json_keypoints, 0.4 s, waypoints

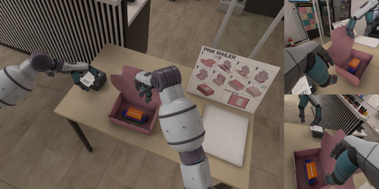R 766 -42 252, -2 0 -100, 64 77 -2, 62, tips 22 16 153, 30 97 154, 6 100 154. L 727 228 215, -9 -45 -89, -88 46 -15, 33, tips 22 -31 153, 30 -85 154, 6 -84 154. Base. Camera 290 -219 993, 52 20 -83, 40 -92 3
{"right": {"points": [769.3, -42.1, 372.2, 740.0, -73.8, 253.0, 792.6, -10.9, 251.6], "thumb": [21.7, 15.9, 153.1], "index": [29.7, 97.2, 154.4], "middle": [5.6, 99.5, 154.4]}, "left": {"points": [737.9, 282.4, 321.2, 704.1, 240.1, 210.9, 750.3, 215.8, 218.7], "thumb": [21.5, -31.4, 153.1], "index": [29.9, -84.6, 154.1], "middle": [5.7, -84.3, 154.4]}, "base": [0.0, 0.0, 0.000]}

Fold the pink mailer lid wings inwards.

{"right": {"points": [780.0, -57.0, 429.0, 746.1, -76.1, 310.3, 805.6, -40.5, 307.9], "thumb": [21.7, 22.0, 153.1], "index": [29.7, 90.1, 154.4], "middle": [5.6, 91.3, 154.4]}, "left": {"points": [754.3, 309.5, 311.8, 719.4, 243.0, 214.6, 769.9, 229.4, 219.9], "thumb": [21.5, -31.9, 153.1], "index": [29.9, -85.2, 154.7], "middle": [5.7, -84.1, 154.4]}}
